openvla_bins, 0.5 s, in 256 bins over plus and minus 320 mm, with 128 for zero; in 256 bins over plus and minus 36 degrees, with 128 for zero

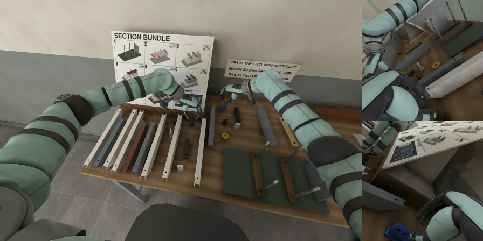R 211 -95 682, -10 53 84, -75 -60 28, 17, tips 12 25 104, 18 54 105, 4 55 105. L 49 -17 622, 11 73 68, -99 8 8, 17, tips 13 -25 105, 18 -54 106, 4 -53 105. Base. Head 12 46. Camera 545, -2 -62 -79

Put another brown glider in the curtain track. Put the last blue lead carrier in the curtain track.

128 131 130 125 128 124 56 128 128 128 128 128 128 128 128 128 128 130 131 123 128 128 53 128 128 128 128 128 128 128 128 128 128 128 128 128 128
